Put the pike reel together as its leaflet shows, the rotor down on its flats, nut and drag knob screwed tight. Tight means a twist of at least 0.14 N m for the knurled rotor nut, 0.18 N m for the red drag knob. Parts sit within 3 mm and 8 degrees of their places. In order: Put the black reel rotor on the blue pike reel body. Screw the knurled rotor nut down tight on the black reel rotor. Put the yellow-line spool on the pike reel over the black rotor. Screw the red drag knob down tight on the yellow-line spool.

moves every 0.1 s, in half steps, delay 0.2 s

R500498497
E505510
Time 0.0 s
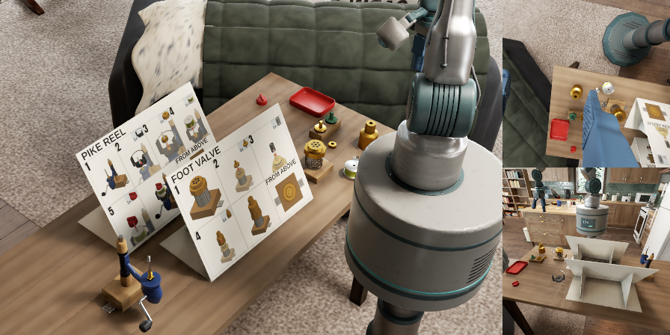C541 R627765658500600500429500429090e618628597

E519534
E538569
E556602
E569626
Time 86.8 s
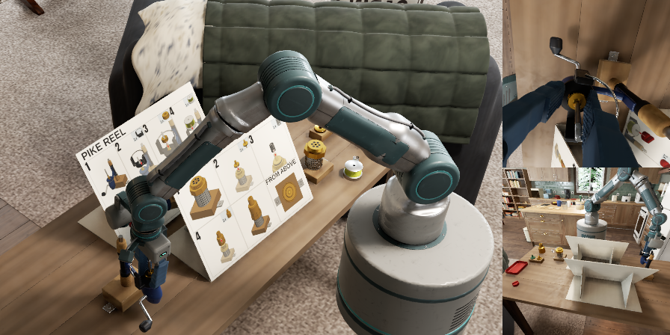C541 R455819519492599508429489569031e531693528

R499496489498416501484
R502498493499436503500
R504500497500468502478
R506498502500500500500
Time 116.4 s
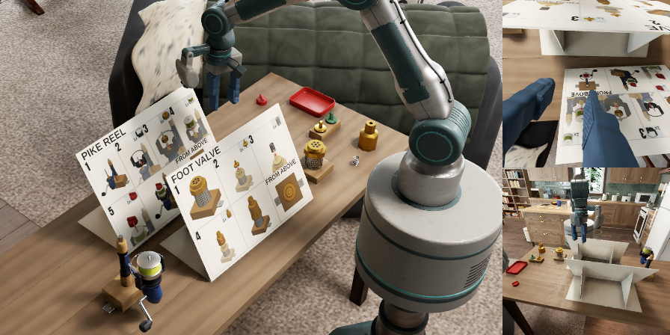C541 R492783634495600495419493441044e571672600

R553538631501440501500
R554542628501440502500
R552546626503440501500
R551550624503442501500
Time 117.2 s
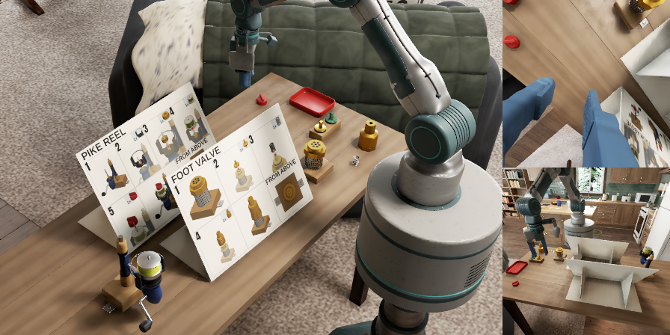C541 R512801686499600491490491401044e571688630

R545570616502450500500
R544574613502454500500
R540580607502458500500
R536586599502460501500
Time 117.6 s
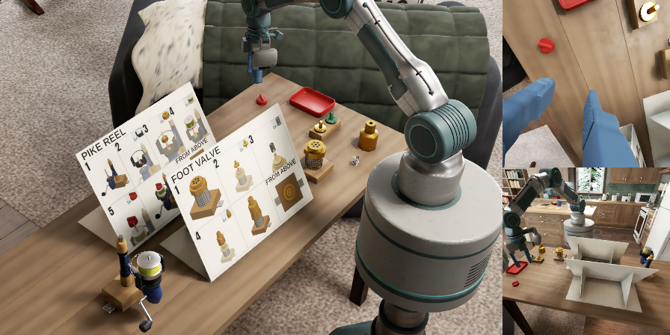C541 R521815710502600491526491404044e571704645

R528590577502466501500
R522586552503476499500
R511578526503486499500
R502564508
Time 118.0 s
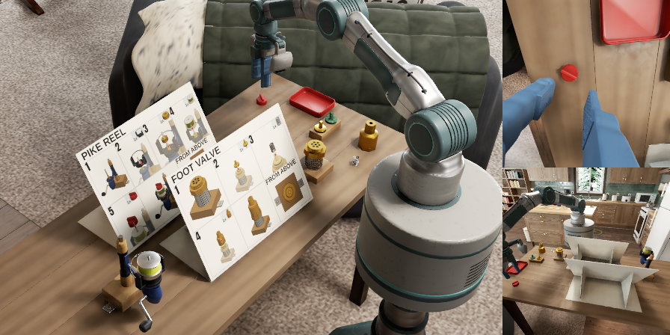C541 R529834730504600491551490415044e573733660

R497540498
hold
hold
R500496496
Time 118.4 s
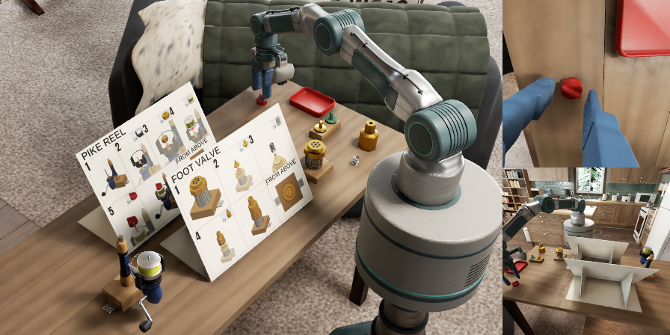C541 R529844731505600492553491416044e572741662

hold
R500510496
R499534494502500501500
R499548494
R499540497
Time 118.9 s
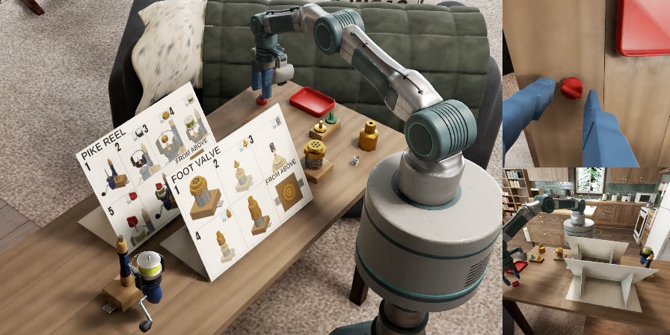C541 R529844731505600492553491416044e572741662

R501520498
R502506497
hold
hold
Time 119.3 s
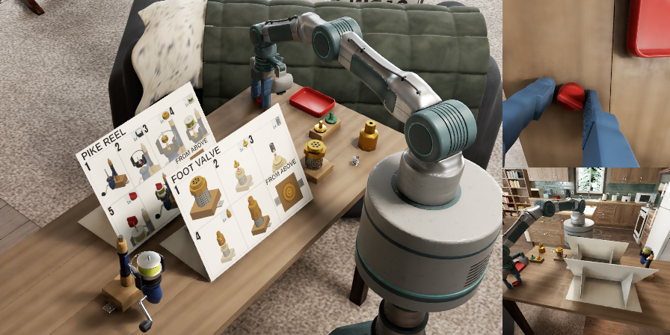C541 R529853731504600493553491416044e572747662

R502498497500500500460
R502498497500500500460
R500498496500500500460
R500498496500500500465
